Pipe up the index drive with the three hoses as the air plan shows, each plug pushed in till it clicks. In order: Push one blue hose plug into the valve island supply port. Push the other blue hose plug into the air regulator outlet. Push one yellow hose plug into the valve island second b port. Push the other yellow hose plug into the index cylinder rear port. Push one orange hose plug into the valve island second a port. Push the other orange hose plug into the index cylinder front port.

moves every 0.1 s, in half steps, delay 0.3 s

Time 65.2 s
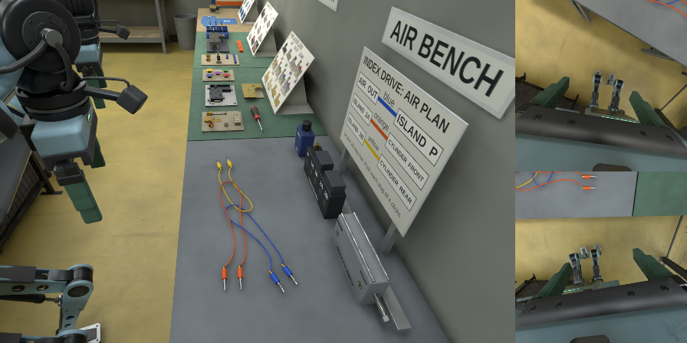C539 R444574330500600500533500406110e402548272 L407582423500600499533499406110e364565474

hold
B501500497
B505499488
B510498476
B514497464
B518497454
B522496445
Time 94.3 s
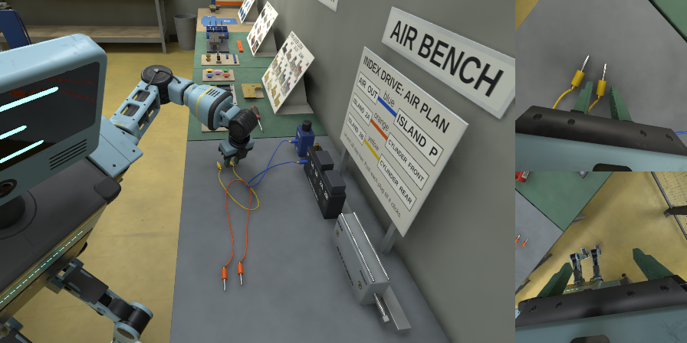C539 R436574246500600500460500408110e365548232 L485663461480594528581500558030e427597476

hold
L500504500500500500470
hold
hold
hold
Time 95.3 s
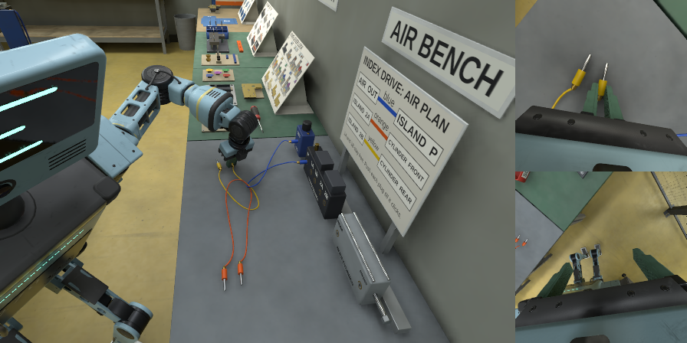C539 R436574246500600500460500408110e365548232 L484664460480594528581500559012e427597476

L510430490500522500500
L517432480500528500500e506480494
L524456470499534501500e518478490
L529478464500536503500e525486491
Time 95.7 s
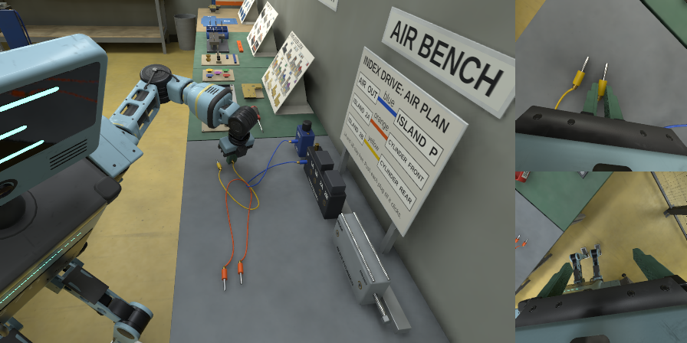C539 R436574246500600500460500408110e365548232 L485658460482594529584500554012e426596476

L535492459500536500500e534498491
L535498456499536499500e534502491
L535500456500536500500e534506491
L535500456500538500500e535508490
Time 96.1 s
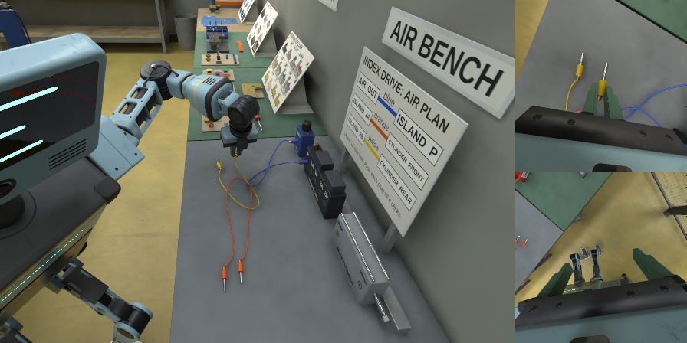C539 R436574246500600500460500408110e365548232 L490647454489594533595500532012e430593474

L535502456500538500500e535510490
L535500456499536499500e535514490
L535502456497536500500e532512490
L535500456499536501500e534504486
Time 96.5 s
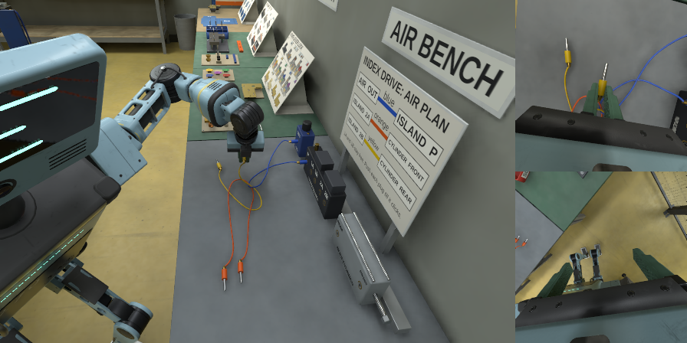C539 R436574246500600500460500408110e365548232 L498647445498594535600500505012e438594472

L535500456500536500500e531490483
L535500456499536499500e525478480
L535500456499536499500
L535500456500536500500
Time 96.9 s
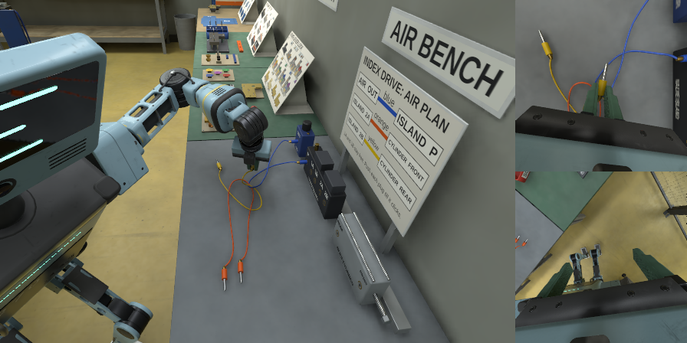C539 R436574246500600500460500408110e365548232 L505647435507594533597501477012e445596469

L535498456500536500500
L535500453499538499500
L535500453499538499500
L534500454499536499500
